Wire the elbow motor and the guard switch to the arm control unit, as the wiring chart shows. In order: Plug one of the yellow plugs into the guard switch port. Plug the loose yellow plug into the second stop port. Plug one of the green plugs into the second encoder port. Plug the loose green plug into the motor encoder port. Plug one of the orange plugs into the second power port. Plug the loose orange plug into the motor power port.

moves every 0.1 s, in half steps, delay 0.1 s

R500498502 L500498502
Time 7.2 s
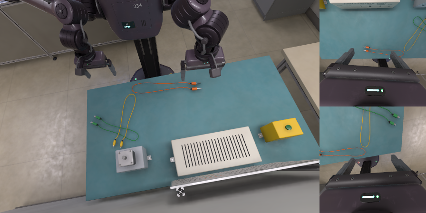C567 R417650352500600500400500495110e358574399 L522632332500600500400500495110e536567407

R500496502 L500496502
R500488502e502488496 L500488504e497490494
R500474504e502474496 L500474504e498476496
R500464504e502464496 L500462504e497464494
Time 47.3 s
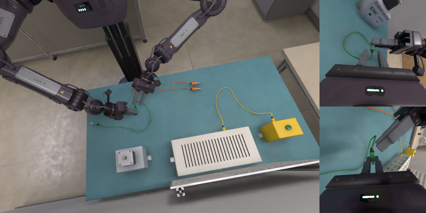C567 R449694321570571511570429511012e347595338 L450690331457554428431429489030e539610404

hold
hold
hold
hold
hold
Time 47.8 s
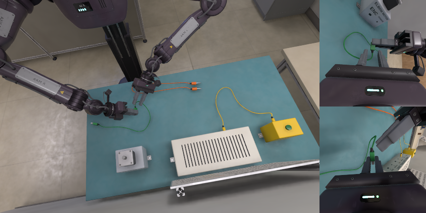C567 R449694321570571511570429511012e347595338 L450690331457554428430429489030e539610404

hold
R500498502 L500498502
hold
L500498502
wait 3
L495504495
L490508488
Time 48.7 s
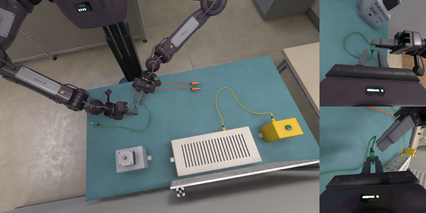C567 R449694321570571511570429511012e347595338 L450690331457554428430429489030e539609405

R500500502 L487512483
L484514480500500500486
L487512485
L492506492
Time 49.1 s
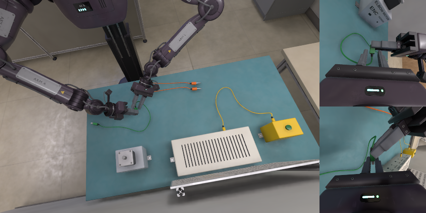C567 R449694321570571511570429511012e347595338 L447693326456554428430429489030e536612401

L496502499
hold
L498498502500500500482
hold
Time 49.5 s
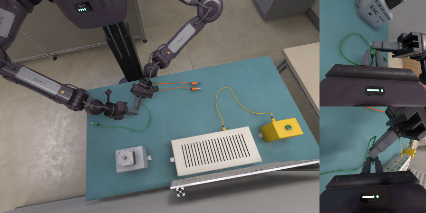C567 R449694321570571511570429511012e347595338 L447694325457554428430429489016e536613400

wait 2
R500498502500500500515
R497496503
hold
R498496502
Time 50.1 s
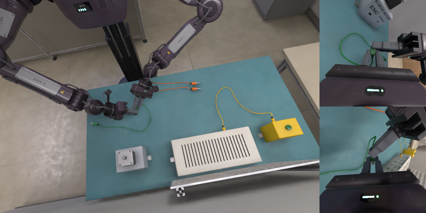C567 R449694321570571511570429511012e347595338 L447694325457554428430429489015e536613400

hold
hold
R498500502
hold
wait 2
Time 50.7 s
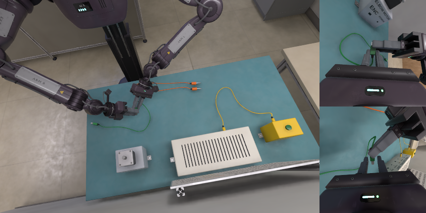C567 R449693321570571511570429511027e346595338 L447694325457554428430429489015e535613400

R485484501
R470468497e468488505 L504500501501500496500
R454454494e446486513 L528506492503500486500
R446448494e446472515 L559514482504500472500
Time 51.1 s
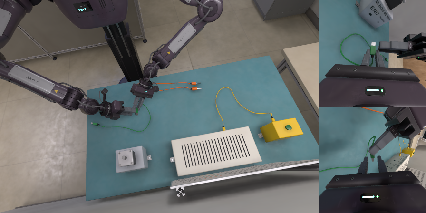C567 R444689320570571511570430511027e343593339 L448694325458556428429431488015e536613399

R454454496 L592520471506502456500
R468466497 L619526463510500445500e509462488
R484484500 L628528459511500443500e502470480
L629528455509500442500e495480476
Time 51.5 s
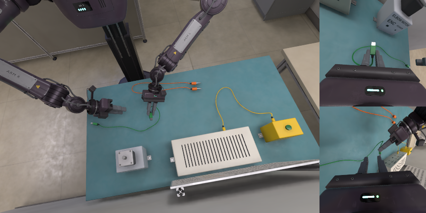C567 R436681319570571511570429511027e332587342 L466698319476568431412455486015e538606399

L621530445507500448500e485492466
L606530437508498457500e475504456
L577526439506498473500e473508457
L547520447503500486500e473512463
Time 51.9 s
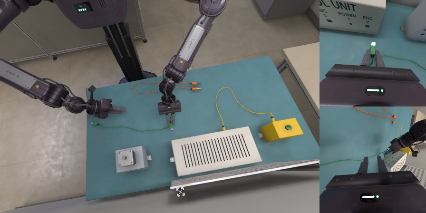C567 R436680319570571511570429511027e332587342 L496706304506577436401495484015e536603393

L524512464499500494500e479510473
L512506482499500496500
hold
hold
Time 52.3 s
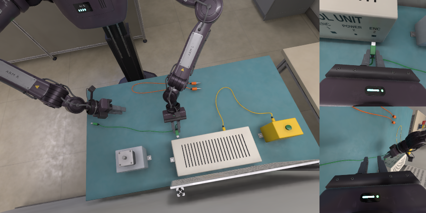C567 R436680319570571511570429511027e331587342 L501709297510577436401500485015e532605387

L500498502
hold
hold
hold
hold
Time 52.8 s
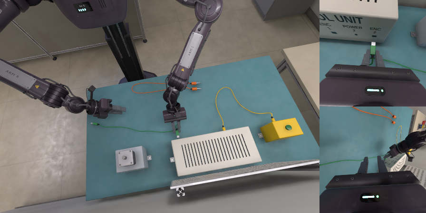C567 R436680319570571511570429511027e332586342 L501709297510577436401500485015e532605387

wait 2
L499494496
L498490489
L499490487498500500500
L500494490
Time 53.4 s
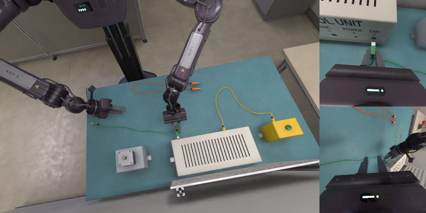C567 R436680319570571511570429511027e332587342 L501708296510577436401500485015e531605387

L500498492
L499498494
L501498496
L501498496
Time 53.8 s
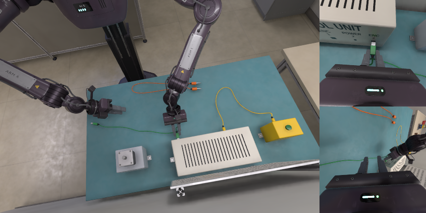C567 R436680319570571511570429511027e332587342 L501708293510576436401500485015e531605386

L499498494
L499498494
hold
hold
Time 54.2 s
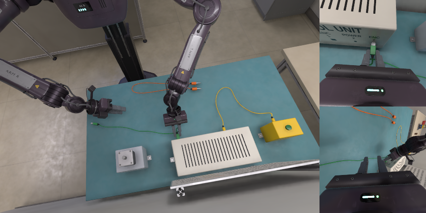C567 R436680319570571511570429511027e332586342 L502708292510576436401500485015e530605385

L501498488
L500496480498500500500
L501496478
L501494476
